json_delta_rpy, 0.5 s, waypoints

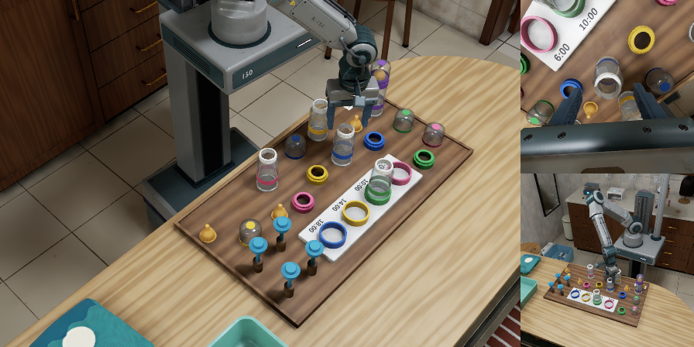R 465 -4 142, 1 0 -100, -56 -83 0, 71. Base. Camera 1181 -906 1260, -49 43 -76, 65 76 1

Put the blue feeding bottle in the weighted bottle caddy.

{"arm": {"position": {"x": -0.7, "y": -1.5, "z": -37.5}, "rotation": {"roll": 0.0, "pitch": 0.2, "yaw": 0.0}}}
